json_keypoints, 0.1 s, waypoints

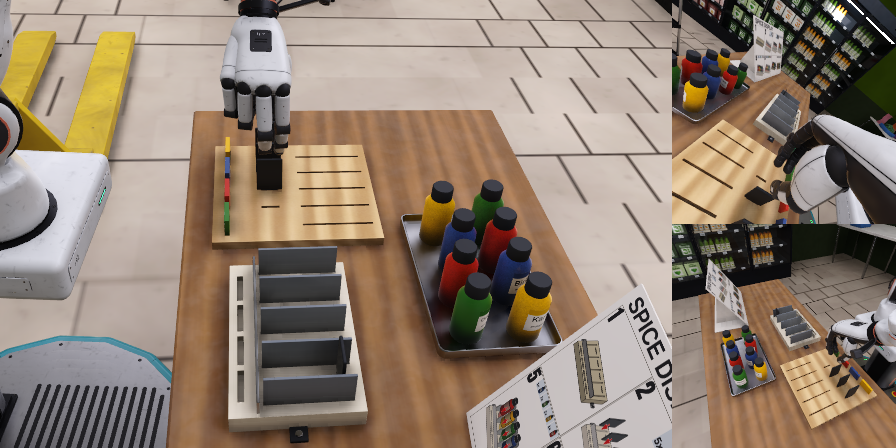R 475 153 980, 0 -6 -100, 8 -100 6, 20, tips 21 46 176, 34 87 178, 9 87 178, -14 57 94, -30 55 85. Base. Camera 534 -839 1644, 5 76 -65, 100 -1 6
{"arm": {"points": [474.7, 160.6, 1099.7, 473.0, 173.0, 978.7, 476.0, 132.9, 981.2], "thumb": [21.2, 45.7, 176.5], "index": [33.6, 87.2, 177.8], "middle": [8.8, 87.3, 178.0], "ring": [-14.0, 56.9, 93.9], "little": [-30.4, 55.5, 84.6]}, "base": [0.0, 0.0, 0.000]}

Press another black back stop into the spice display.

{"arm": {"points": [470.3, 175.6, 1080.3, 468.1, 189.0, 959.5, 471.5, 149.3, 961.6], "thumb": [21.2, 45.0, 176.7], "index": [33.6, 87.1, 178.5], "middle": [8.6, 87.2, 178.0], "ring": [-14.1, 57.7, 93.1], "little": [-30.3, 55.5, 84.5]}, "base": [-0.3, -0.1, 0.000]}
